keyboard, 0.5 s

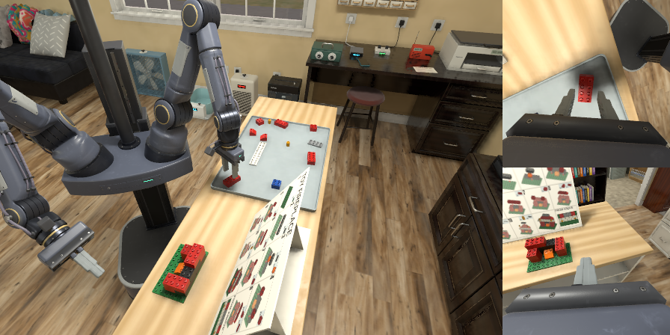R -371 638 340, 74 53 -41, -49 0 -87, 0. L -77 701 774, 0 100 0, -68 0 73, 43. Base. Camera 765, 0 66 75, 100 0 0

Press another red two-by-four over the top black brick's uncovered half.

L> f4
